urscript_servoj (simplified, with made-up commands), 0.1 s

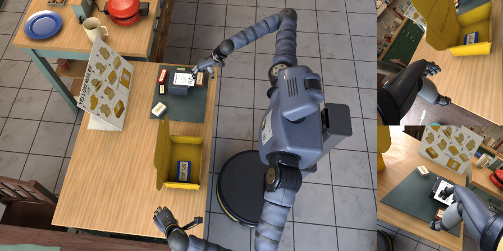R joints 67 98 -82 128 71 -39 42, 420 -350 986, 0 25 -97, 100 1 0, 75, tips 15 2 124, 24 92 125, 6 92 125, -10 40 66, -22 39 60. L joints 18 66 -4 101 90 -78 -35, 484 394 1002, 0 0 -100, -67 74 0, 80, tips 15 1 125, 21 -94 125, 4 -94 126, -13 -95 122, -27 -96 107. Torso joints 731. Base. Camera 353 550 2304, 8 -42 -90, -99 -12 -3
right: servoj([1.1685, 1.7057, -1.4233, 2.2333, 1.2447, -0.6726, 0.7369])
right: rq_move(56)
right: set_thumb([0.015, 0.002, 0.124])
right: set_index([0.024, 0.092, 0.125])
right: set_middle([0.006, 0.092, 0.125])
right: set_ring([-0.010, 0.040, 0.066])
right: set_little([-0.022, 0.039, 0.060])
left: servoj([0.3105, 1.1438, -0.0687, 1.7575, 1.5713, -1.3572, -0.6035])
left: rq_move(42)
left: set_thumb([0.015, 0.001, 0.125])
left: set_index([0.021, -0.094, 0.125])
left: set_middle([0.004, -0.094, 0.126])
left: set_ring([-0.013, -0.095, 0.122])
left: set_little([-0.027, -0.096, 0.107])
set_torso([0.731])
set_base([0.000, 0.000, 0.0000])

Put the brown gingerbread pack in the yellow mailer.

right: servoj([1.2179, 1.7812, -1.4971, 2.1003, 1.5352, -0.6044, 0.3886])
right: rq_move(57)
right: set_little([-0.021, 0.039, 0.060])
left: servoj([0.3139, 1.1432, -0.0711, 1.7571, 1.5698, -1.3584, -0.6026])
left: set_index([0.021, -0.093, 0.125])
set_base([0.000, 0.000, 0.0002])
